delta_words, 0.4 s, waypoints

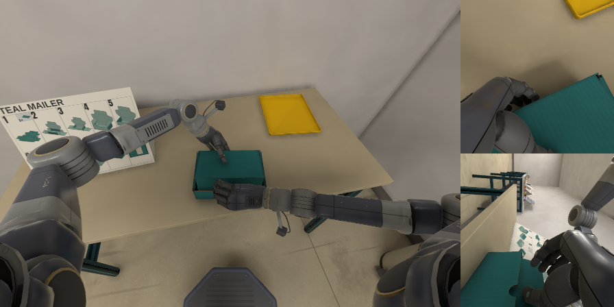R -20 537 270, -58 48 66, -82 -33 -48, 29, tips 16 24 125, 21 68 125, 4 68 125, -12 69 122, -27 71 109. L -17 557 423, 47 69 -55, -10 -57 -81, 82, tips 15 2 125, 21 -94 126, 4 -97 125, -13 -102 122, -28 -95 107. Base. Head 0 52. Camera 1491, 0 79 61, 100 0 0

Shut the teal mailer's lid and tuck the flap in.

R right 3 up 12 near 19 tipaway 0 open 2t497499500i500501500m500500500r500499499 L right 1 down 6 near 2 tipaway 7 ccw 1 tipright 1 close 17t499494501i500502500m500503500r500501500l500502501 B500500500
